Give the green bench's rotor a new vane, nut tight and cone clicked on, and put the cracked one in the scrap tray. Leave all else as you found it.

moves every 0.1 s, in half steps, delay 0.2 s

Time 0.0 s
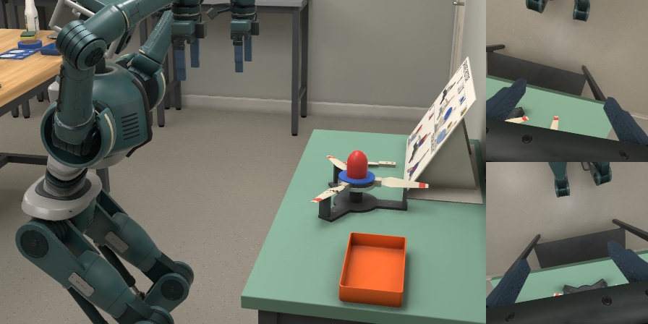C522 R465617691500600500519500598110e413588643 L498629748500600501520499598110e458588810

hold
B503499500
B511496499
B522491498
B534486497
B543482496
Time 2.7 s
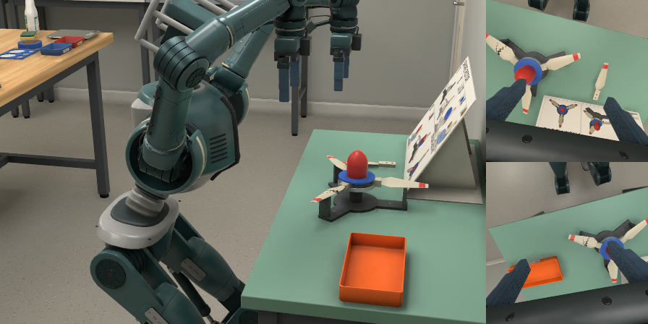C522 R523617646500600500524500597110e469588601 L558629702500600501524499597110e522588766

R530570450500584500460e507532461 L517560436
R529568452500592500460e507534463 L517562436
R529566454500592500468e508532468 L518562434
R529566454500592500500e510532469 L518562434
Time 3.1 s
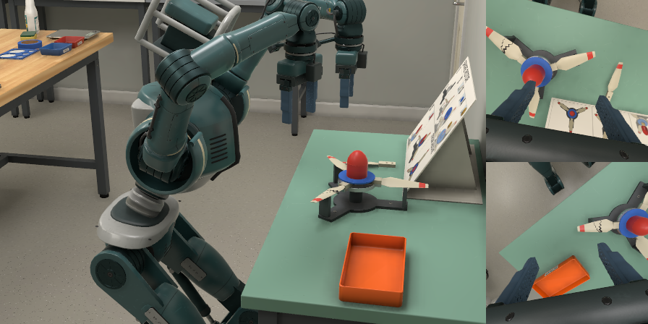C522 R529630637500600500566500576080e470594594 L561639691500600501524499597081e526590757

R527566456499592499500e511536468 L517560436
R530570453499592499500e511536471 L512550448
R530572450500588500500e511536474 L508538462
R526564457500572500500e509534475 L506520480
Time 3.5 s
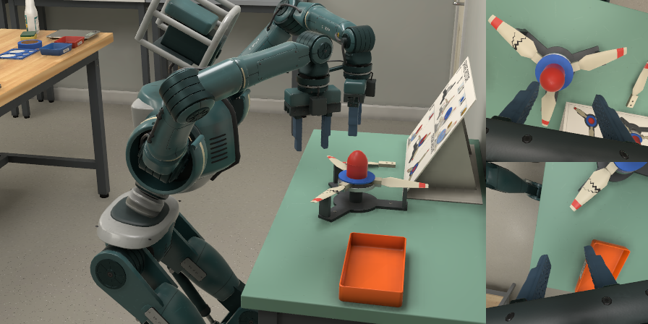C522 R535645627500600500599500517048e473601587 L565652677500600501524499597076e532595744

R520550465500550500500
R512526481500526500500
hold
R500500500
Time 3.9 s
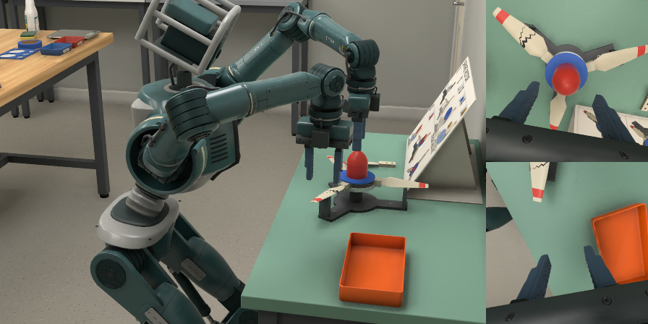C522 R541658618500600500593501465048e475608582 L566657672500600501524499597076e534597739

hold
hold
hold
L500524497
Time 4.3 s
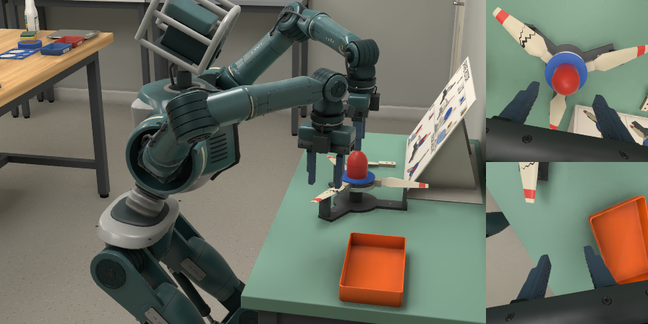C522 R541659617499600500592501461048e475608581 L566657672500600500524500597076e534597740

L500550497
L501568499499500501500
L500568500e513514499
L500558500
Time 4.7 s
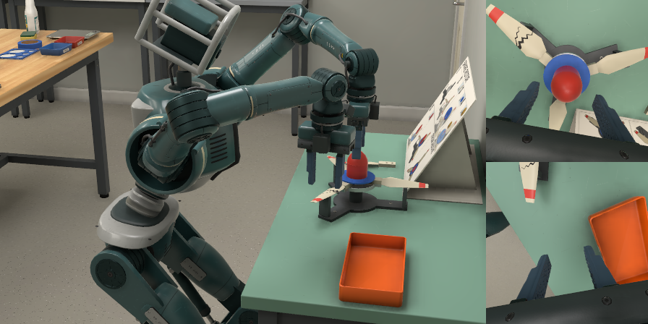C522 R541659617500600500592500461048e475608581 L566664672500600500524500597076e535599740

L499540499500500500460
L500520500500500500460
L500506500500500500460
L500500500499500499460
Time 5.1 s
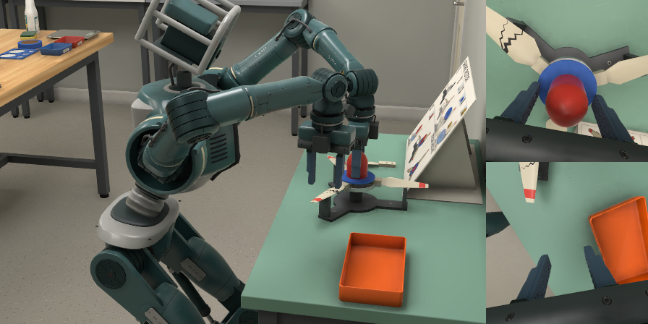C522 R541659617500600500592500461048e475608581 L566675672499600500524500597069e538602739

L500500500500500500460
L501500501500500500490
L500496500500500500490
L500476500500500500490
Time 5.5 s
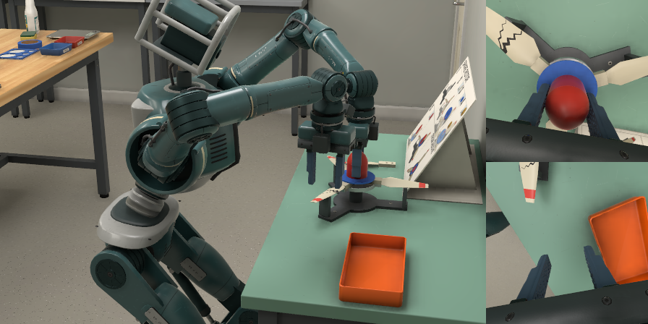C522 R541659617500600500592500461048e475608582 L566675672500600500524500597049e538602739

R501500504499506499500 L500454500
R513502526499530499500 L500442500
R524506549499558499500e533484527 L500442506
R529508561500578500500e543484534 L502452528
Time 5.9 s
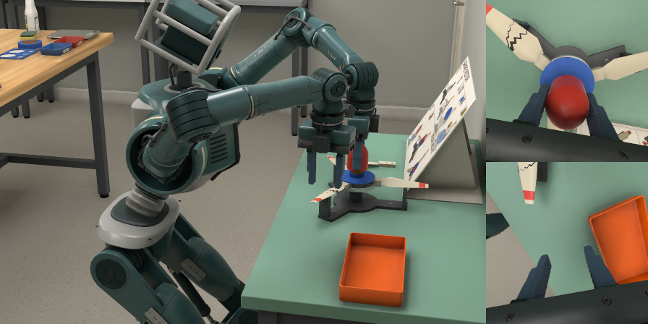C522 R541659618500600500590500457048e475608582 L566669671500600500524501597049e537601740

R529508563500590500500e541476541 L502464555e485476549
R527506562500594500500e535468549 L502482585e486478576
R526506558501596499500e534476545 L505498605e488486593
R525506553501596499500e533486538 L504512613e497506606
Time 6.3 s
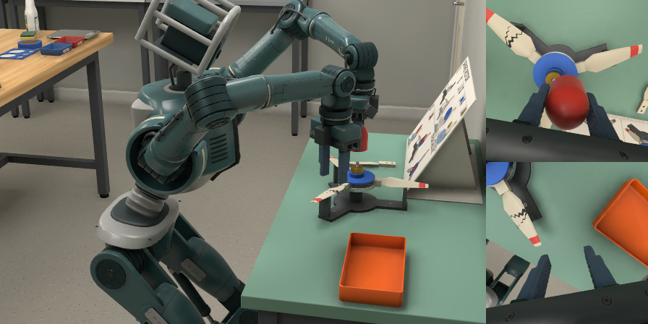C522 R547661631500600499551499414048e483604589 L566659680500600499524501597049e534597745

R524508552500596500500e530482544 L504518611e502520608
R524506552500596500500e528480551 L504524611e503534609
R524506549500596500500e530488544 L504526611e497542606
R524506549500596500500e527490546 L503528609e493550604
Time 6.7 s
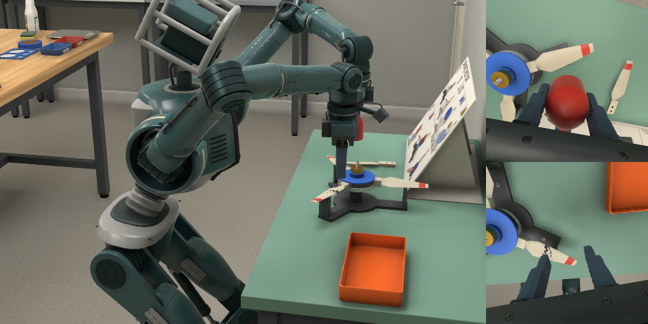C522 R553663643499600499483499402048e490599599 L567662703500600499524501597049e533597768

R524508552500596500500e529492546 L503530609e488556599
R523506555500596500500e528494548 L504532611e484564597
R525506556500596500500e528496551 L504536608e477568590
R528508559500596500500e531502554 L505538605e473576582
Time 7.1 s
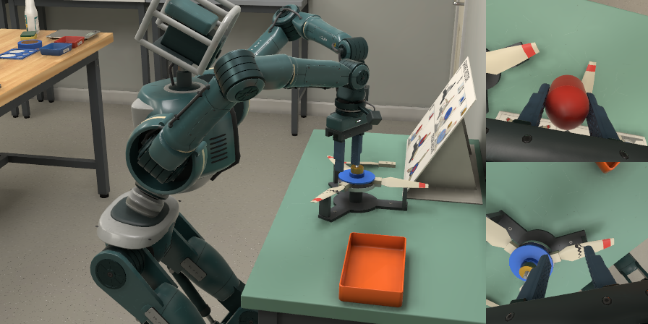C522 R558664654499600500422499437048e497597609 L568668727500600499524501597049e532608790

R530508562500592500500e529502561 L505542605e467578577
R528508559500580500500e525500562 L505544605
R522506550500562500500 L502548602
R513504529501534499500 L502556596e456574552
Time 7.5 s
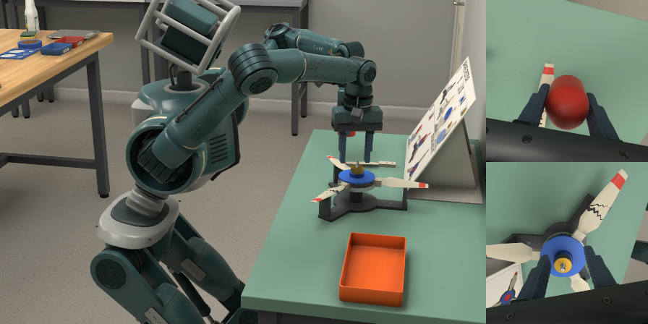C522 R563665665499600500400499493048e503597621 L569676747500600499525501597049e526624809

R504500510501512499500 L502562588
L502560558
L502550528501498499500
R501500499 L501530510
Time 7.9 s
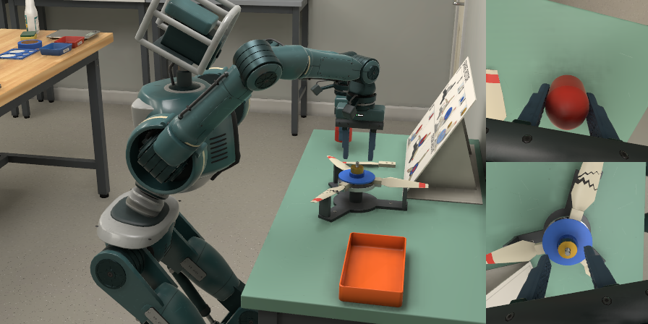C522 R566666672499600500403499523048e506597629 L570687768499600499525501597049e516639821

hold
hold
hold
hold
hold
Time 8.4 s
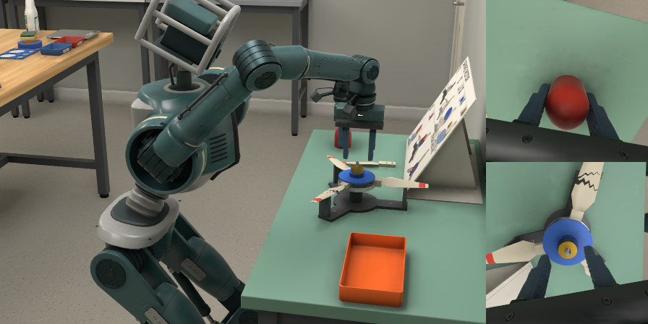C522 R566666671499600501403499522048e506597629 L570694771500600500524500597049e514642822

R500500503
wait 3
R501508501499516499500
R500516503497534500500
R498524504497544500500
